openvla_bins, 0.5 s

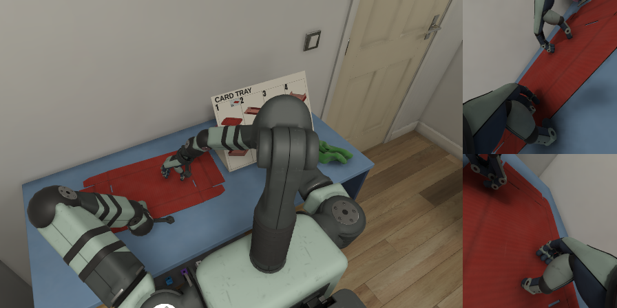R -219 88 1178, -1 70 71, -96 -20 19, 48, tips 12 9 104, 18 70 105, 3 70 105, -10 70 102. L -298 222 1062, -8 58 81, 41 76 -51, 20, tips 13 -16 90, 14 -61 91, 5 -37 63, -8 -33 55. Base. Camera 911, 0 -71 -71

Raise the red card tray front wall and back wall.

128 128 128 128 128 128 155 128 128 128 128 128 128 128 128 128 128 128 128 128 127 128 127 127 127 58 128 127 128 128 128 128 128 128 128 128 128 128 128 128 128
